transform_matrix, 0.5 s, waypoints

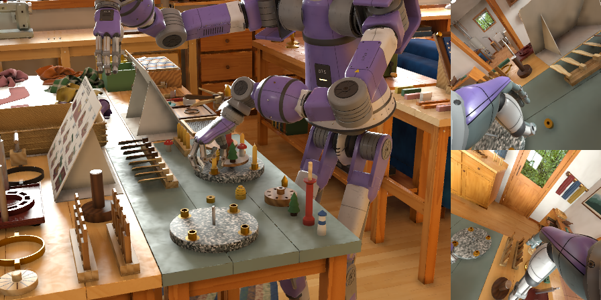R 598 -255 397, 0 0 -100, 71 70 0, 96, tips 15 -12 123, 21 106 124, 4 106 125, -13 107 122. L 420 -106 113, 0 0 -100, -86 51 0, 43, tips 15 -18 124, 24 -75 125, 6 -76 125, -10 -40 66. Base. Camera 1581 1000 701, -70 -63 -32, -67 75 -2
right matrix: -0.703 0.711 -0.002 0.598 0.711 0.703 -0.001 -0.255 0.001 -0.003 -1.000 0.397; gripper: 0.096; thumb: 0.015 -0.012 0.123; index: 0.021 0.106 0.124; middle: 0.004 0.106 0.125; ring: -0.013 0.107 0.122
left matrix: -0.507 -0.862 -0.002 0.420 -0.862 0.507 0.001 -0.106 0.000 0.002 -1.000 0.113; gripper: 0.043; thumb: 0.015 -0.018 0.124; index: 0.024 -0.075 0.125; middle: 0.006 -0.076 0.125; ring: -0.010 -0.040 0.066
base: 0.000 0.000 0.000

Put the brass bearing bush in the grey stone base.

right matrix: -0.703 0.711 -0.003 0.598 0.711 0.703 -0.002 -0.255 0.001 -0.003 -1.000 0.397
left matrix: -0.507 -0.862 0.000 0.418 -0.862 0.507 -0.001 -0.105 0.001 0.000 -1.000 0.035; gripper: 0.044; index: 0.024 -0.076 0.125; middle: 0.006 -0.077 0.125
